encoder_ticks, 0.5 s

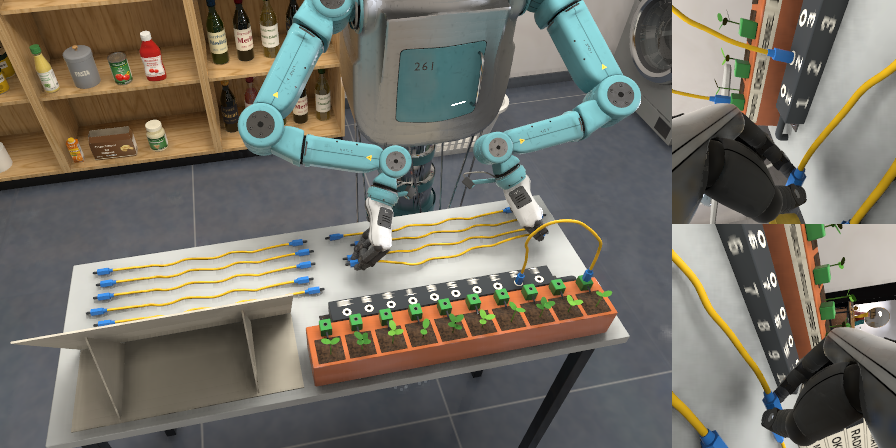R joints 55 42 -85 115 5 -101 63, 448 -261 49, 2 -56 -83, 100 -1 3, 2, tips 15 34 124, 16 58 125, 6 44 64. L joints 63 22 -95 106 12 -109 71, 446 151 48, 3 56 -83, -100 1 -3, 2, tips 14 -34 124, 17 -58 125, 7 -44 64. Torso joints 330. Base. Camera 1208 -446 987, -68 12 -72, 19 98 -1
2671,2523,1079,3355,2109,903,2760,2,15,34,124,16,58,125,6,44,64,2765,2300,962,3251,2187,810,2861,2,14,-34,124,17,-58,125,7,-44,64,330,0,0,2048

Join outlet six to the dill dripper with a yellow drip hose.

2656,2543,1181,3434,2133,893,2879,0,17,51,118,19,41,118,6,45,63,2757,2353,1045,3357,2179,807,2985,0,18,-50,118,19,-42,119,7,-45,62,331,0,0,2048
